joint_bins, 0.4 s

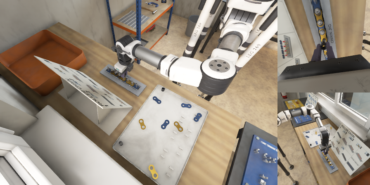R joints -9 92 100 107 92 71 -9, 588 -368 879, 0 -15 -99, -100 -2 0, 18. Torso joints 676. Base. Camera 928 -23 1473, -42 -30 -86, -58 81 0

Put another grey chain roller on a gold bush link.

132 127 129 125 129 128 129 0 128 128 128 128
